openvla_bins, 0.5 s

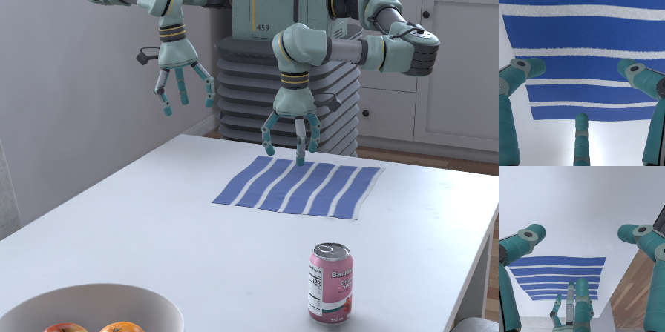R -144 -144 1910, 17 94 29, 75 -32 58, 89, tips 0 -53 147, 45 26 146, -45 26 146. L 99 -31 1827, 1 94 34, 19 33 -92, 89, tips 0 52 147, 46 -27 146, -46 -27 146. Camera 657, -1 -94 -34

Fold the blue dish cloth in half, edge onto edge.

159 145 106 125 131 120 159 128 128 128 128 128 128 128 128 128 148 127 110 133 121 143 160 128 128 128 128 128 128 128 128 128
